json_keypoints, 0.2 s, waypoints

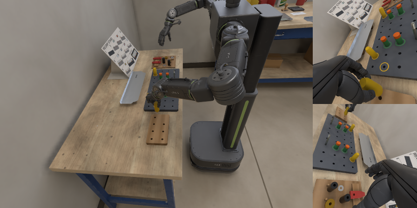R 421 -344 1036, 0 0 -100, 58 82 0, 81, tips 13 -10 103, 18 89 104, 3 90 105, -11 90 102, -24 88 86. L 430 285 960, -1 1 -100, -71 70 1, 20, tips 13 -21 104, 20 -54 106, 6 -54 105, -8 -35 48, -18 -35 43. Base. Camera 273 950 1593, 17 -72 -68, -99 -13 -11
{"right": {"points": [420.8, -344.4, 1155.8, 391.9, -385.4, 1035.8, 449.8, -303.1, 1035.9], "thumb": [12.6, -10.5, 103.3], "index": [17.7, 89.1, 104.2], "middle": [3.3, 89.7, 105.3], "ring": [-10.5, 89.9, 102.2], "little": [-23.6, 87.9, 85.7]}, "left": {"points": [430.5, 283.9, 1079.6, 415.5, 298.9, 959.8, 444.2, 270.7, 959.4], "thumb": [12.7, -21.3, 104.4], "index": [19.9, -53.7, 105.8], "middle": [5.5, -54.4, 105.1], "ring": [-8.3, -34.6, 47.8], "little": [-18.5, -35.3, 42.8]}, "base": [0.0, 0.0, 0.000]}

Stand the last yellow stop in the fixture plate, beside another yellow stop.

{"right": {"points": [420.8, -345.0, 1155.7, 391.9, -385.8, 1035.5, 449.8, -303.5, 1035.8], "thumb": [12.5, -10.3, 103.3], "index": [17.8, 89.0, 104.3], "little": [-23.7, 87.8, 85.8]}, "left": {"points": [445.5, 221.0, 1077.0, 436.0, 230.1, 957.1, 454.4, 212.1, 957.0], "thumb": [14.4, -35.1, 101.2], "index": [18.5, -45.6, 103.5], "middle": [5.4, -48.5, 103.0], "ring": [-8.3, -35.4, 47.0], "little": [-18.0, -34.4, 43.3]}, "base": [0.2, -0.5, 0.001]}
